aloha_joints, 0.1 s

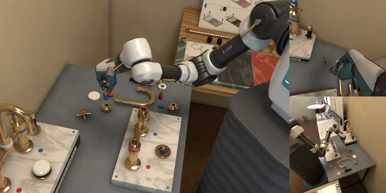R joints 5 30 117 -4 -105 64, 395 -433 215, 0 0 -100, 45 -89 1, 0, tips 15 36 124, 16 57 125, 7 45 63, -10 43 56, -22 42 51. Torso joints 449. Base. Camera 701 304 938, -39 -62 -69, -88 46 8
[0.081, 0.521, 2.045, -0.068, -1.831, 1.111, 0.00, 0.015, 0.036, 0.124, 0.016, 0.057, 0.125, 0.007, 0.045, 0.063, -0.010, 0.043, 0.056, -0.022, 0.042, 0.051, 0.449, 0.000, 0.000, 0.000]

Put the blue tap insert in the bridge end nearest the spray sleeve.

[0.012, 0.455, 2.170, -0.139, -1.897, 1.097, 0.00, 0.016, 0.046, 0.121, 0.018, 0.047, 0.122, 0.007, 0.045, 0.063, -0.010, 0.043, 0.056, -0.021, 0.041, 0.052, 0.449, 0.000, 0.000, 0.000]
